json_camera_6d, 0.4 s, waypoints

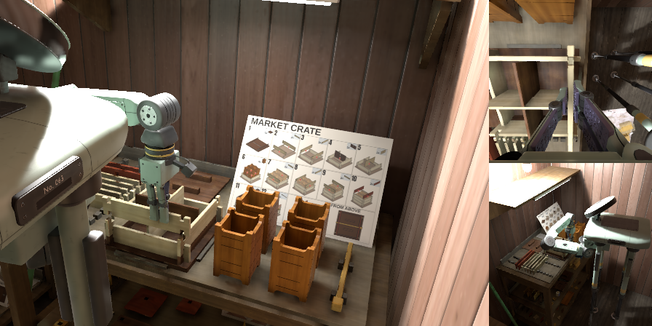R -193 116 978, -6 91 41, -34 37 -87, 8. Base. Camera 663, 6 -91 -41
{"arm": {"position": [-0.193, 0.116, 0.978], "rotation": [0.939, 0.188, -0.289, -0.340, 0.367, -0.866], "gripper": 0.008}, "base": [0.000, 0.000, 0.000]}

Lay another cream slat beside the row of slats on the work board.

{"arm": {"position": [-0.200, 0.099, 0.971], "rotation": [0.938, 0.190, -0.290, -0.342, 0.370, -0.864], "gripper": 0.000}, "base": [-0.001, 0.000, 0.000]}
